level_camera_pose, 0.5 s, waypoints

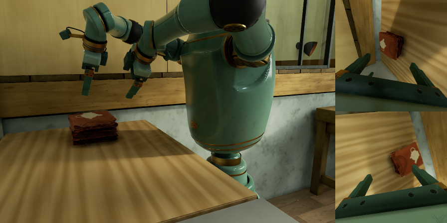R -265 52 785, -36 85 38, -19 -47 86, 110. L -133 54 809, -48 63 61, 16 74 -65, 110. Base. Camera 1111, 0 19 98, 100 1 0
R434513446464585538481453586110 L467513452452563561516574435110 B500500500

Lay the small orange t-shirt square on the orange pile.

done
